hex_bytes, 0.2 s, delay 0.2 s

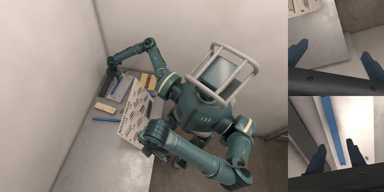R -234 977 808, 0 100 0, 93 0 -36, 42. L 35 618 149, 0 100 0, 74 0 -67, 110. Base. Camera 1073, 0 83 55, 100 0 0

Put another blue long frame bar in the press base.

7FF8007EB8008008009DA800800800800800800000800800800
